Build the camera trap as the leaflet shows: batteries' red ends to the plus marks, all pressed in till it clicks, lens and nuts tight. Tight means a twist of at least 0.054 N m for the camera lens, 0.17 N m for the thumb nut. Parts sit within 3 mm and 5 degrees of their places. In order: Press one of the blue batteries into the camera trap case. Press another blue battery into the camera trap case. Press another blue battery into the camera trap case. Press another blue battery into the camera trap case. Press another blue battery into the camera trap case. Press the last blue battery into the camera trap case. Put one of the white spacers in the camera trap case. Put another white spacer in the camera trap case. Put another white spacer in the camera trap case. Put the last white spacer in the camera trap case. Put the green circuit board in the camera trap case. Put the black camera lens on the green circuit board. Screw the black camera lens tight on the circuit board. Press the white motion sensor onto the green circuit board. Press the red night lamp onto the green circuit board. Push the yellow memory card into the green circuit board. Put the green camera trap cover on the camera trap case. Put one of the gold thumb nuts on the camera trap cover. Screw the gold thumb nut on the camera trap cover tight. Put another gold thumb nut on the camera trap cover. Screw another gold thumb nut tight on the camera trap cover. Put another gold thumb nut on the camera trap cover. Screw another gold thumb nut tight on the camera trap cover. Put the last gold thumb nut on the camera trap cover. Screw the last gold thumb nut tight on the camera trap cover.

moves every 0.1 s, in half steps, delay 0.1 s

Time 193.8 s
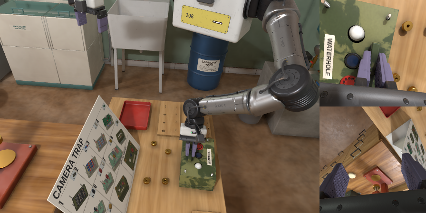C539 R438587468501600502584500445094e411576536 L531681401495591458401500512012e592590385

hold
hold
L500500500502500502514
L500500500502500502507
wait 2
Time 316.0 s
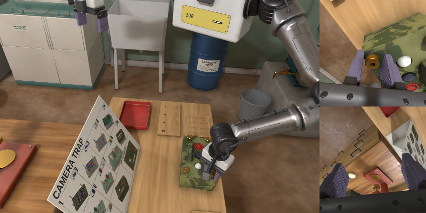C539 R438587468501600502584500445094e411576536 L550682382500600500413500549032e628605394

L500498500500372500500e505516511
L500500500500372500500
L500500498500374500500
L500500500500374500500
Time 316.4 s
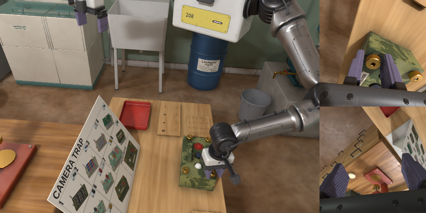C539 R438587468501600502584500445094e411576536 L550682379500600500408500462032e629609397

L500500500500374500500
L498500502500372500500
L498500500500372500500
L500500500500374500500
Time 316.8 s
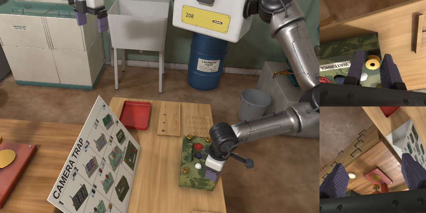C539 R438587468501600502584500445094e411576536 L552682377500600500472500404032e629614401

L500500500500374500500e500522516
L500500500500374500500
L500500500500372500500
L500502500500372500500
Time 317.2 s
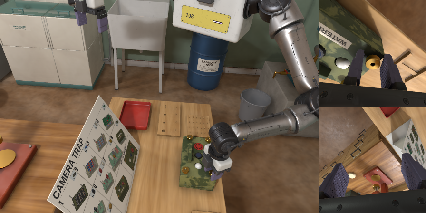C539 R438587468501600502584500445094e411576536 L555682378500600500557500418032e629619405

L500502500500372500500
L500500500500374500500
L500500502500374500500
L500500502500374500500e490532529
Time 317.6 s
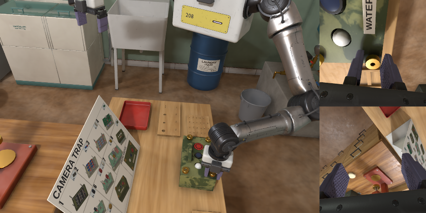C539 R438587468501600502584500445094e411576536 L556682380500600500600500494032e628626411

L500500500500372500500
L500500498500372500500
L500500500500374500491
L500500502500374500500
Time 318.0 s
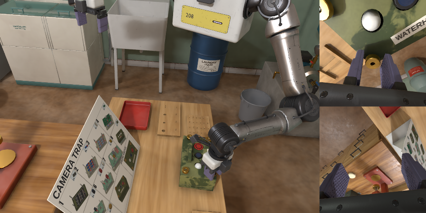C539 R438587468501600502584500445094e411576536 L555682383499600500567500575032e625634418

L500500502500382500486e477534538
L500500500500424498500
L502502500500470498500
hold
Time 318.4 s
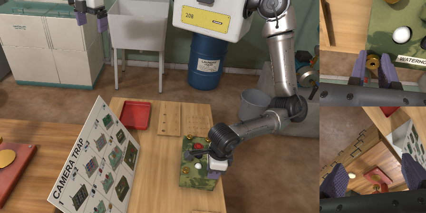C539 R438587468501600502584500445094e411576536 L553682384500600500506500600024e622638424

L500502500498508500493
L500502500498550500504
L500502500500596500500
L500502500500622500500
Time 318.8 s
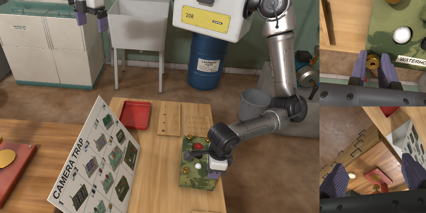C539 R438587468501600502584500445094e411576536 L554682384500600499526501596023e624636421

L500502500500628500500e523458456
L500500500500630500500
L500500498500628500500
L500500498500628500500
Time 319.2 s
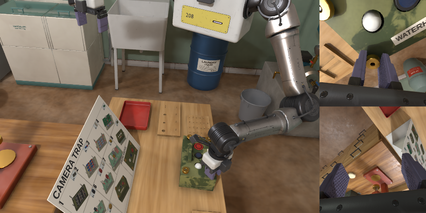C539 R438587468501600502584500445094e411576536 L556682382499600500592501540023e628628413

L500502498500628500500
L498502498500628500500
L498502498500628500500
L498502498500626500500
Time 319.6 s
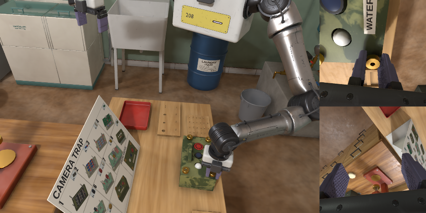C539 R438587468501600502584500445094e411576536 L556682379499600501588501453023e629621407

L500502500498626500500e501466472
L500502500498628500500
L500502500500628500500
L500502500500628500500
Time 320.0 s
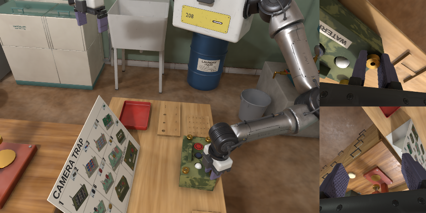C539 R438587468501600502584500445094e411576536 L554682377500600500518500402023e629615402

L500502498500628500500
L500502498500626500500
L500502498500626500500
L500502498500628500500
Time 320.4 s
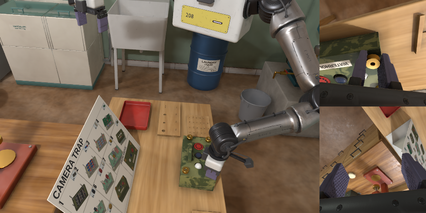C539 R438587468501600502584500445094e411576536 L551682378500600501435501424023e629610398

L500502498500628500500
L500502500500626500500
L500502500500626500500e494474483
L498502500500626502500
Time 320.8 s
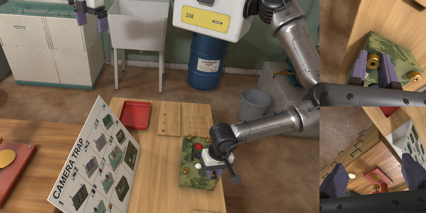C539 R438587468501600502584500445094e411576536 L550682381501600500400501504023e628606395

L498502500500628502500
L498502500500628500500
L498502500500618500515
L498502500500576502509
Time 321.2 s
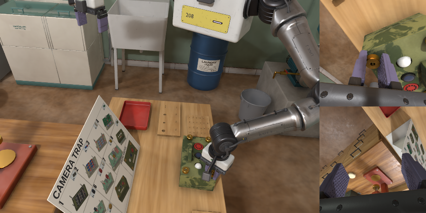C539 R438587468501600502584500445094e411576536 L551682383501600500433501574023e627602393

L498502500500532502500
hold
hold
hold
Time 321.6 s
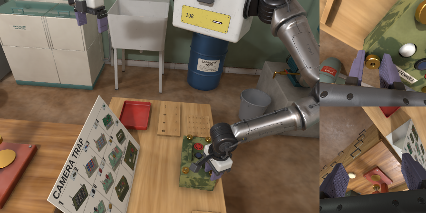C539 R438587468501600502584500445094e411576536 L551682384500600500462500592032e626601392

hold
hold
L500500500500450500500
L500500500500400500500
L500500500500374500500
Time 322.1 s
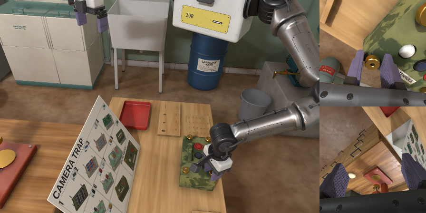C539 R438587468501600502584500445094e411576536 L551682383500600500442500581032e627602393

L500500500500374500500e505516511
L500500500500374500500
L500500500500374500500
L500502502500372500500
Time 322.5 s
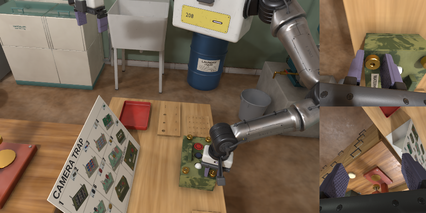C539 R438587468501600502584500445094e411576537 L550682380500600500400500506032e628606395

L500500502500372500500
L500500500500374500500
L500500500500374500500
L500502500500374500500
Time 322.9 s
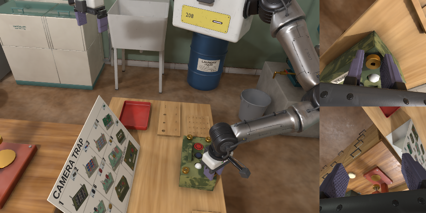C539 R438587468501600502584500445094e411576537 L551682378500600500433500425032e629611399

L500502500500374500500e502522514
L502500498500372500500
L500498498500372500500
L500500500500374500500
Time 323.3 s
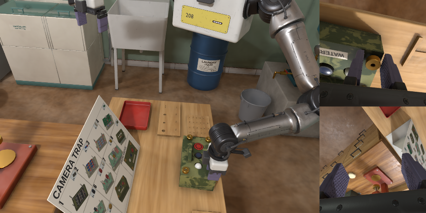C539 R438587468501600502584500445094e411576536 L553683377500600500505500400032e629615401

L500500500500374500500
L500500500500372500500
L500500500500372500500
L498502502500374500500e495528526
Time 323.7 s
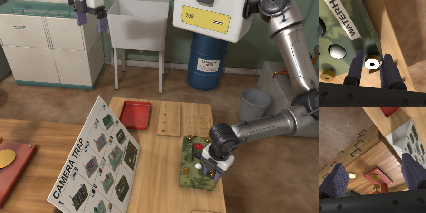C539 R438587468501600502584500445094e411576536 L556682379500600500588500452032e629623408

L498500502500374500500
L500500500500374500500
L500500500500372500491
L498500500500374500500
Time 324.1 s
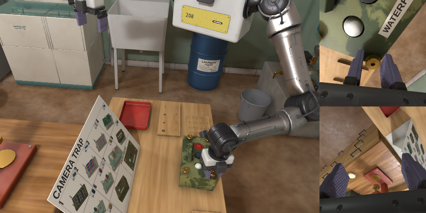C539 R438587468501600502584500445094e411576536 L556682382500600500592500538032e627630414

L498500500500382500486
L500500500500424500500e491520521
L502500500498468500500
hold
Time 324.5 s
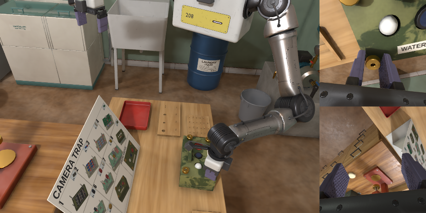C539 R438587468501600502584500445094e411576536 L554682384499600500550500587024e625634419

L500500498500508500500
L500500498500552500493
L500500498500596500500
L500500498500622500500
